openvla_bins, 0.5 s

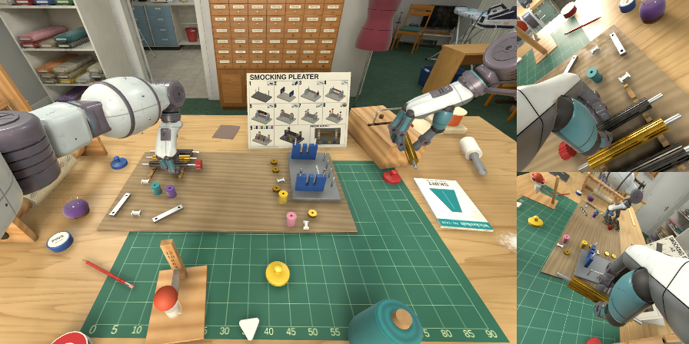R 418 -79 643, 0 75 66, -97 -17 19, 16, tips 22 41 152, 33 77 154, 9 77 154. L -310 -31 863, 0 54 84, 1 -84 54, 16, tips 21 -39 152, 33 -75 154, 9 -75 154. Base. Head 0 41. Camera 583, 0 -75 -66

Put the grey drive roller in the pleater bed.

128 128 128 128 128 128 3 128 128 128 128 128 128 128 128 128 131 112 114 128 127 127 2 128 128 128 128 128 128 128 128 128 128 128 128 128 128
